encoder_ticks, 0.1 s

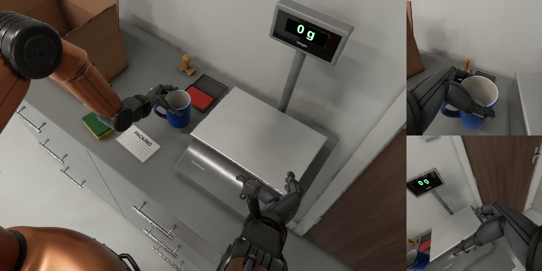R joints 21 4 4 143 -29 -26 79, 451 -213 1177, 54 70 -46, 69 -68 -23, 81, tips 13 -10 103, 18 89 104, 3 90 105, -11 90 102. L joints -2 60 -15 106 -5 -49 61, 619 154 965, 58 -58 -57, -71 -71 0, 73, tips 13 8 103, 18 -79 106, 3 -77 105, -11 -76 102. Torso joints 230. Camera 174 -274 1705, 44 33 -83, 61 -79 1
2286,2092,2090,3670,1715,1747,2942,81,13,-10,103,18,89,104,3,90,105,-11,90,102,2022,2729,1875,3256,1992,1491,2739,73,13,8,103,18,-79,106,3,-77,105,-11,-76,102,230

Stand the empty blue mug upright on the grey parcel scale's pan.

2287,2094,2089,3671,1715,1744,2941,81,13,-10,103,18,89,104,3,90,105,-11,90,102,1986,2672,1860,3283,2004,1526,2742,58,10,-19,104,17,-61,107,4,-58,102,-10,-69,102,231
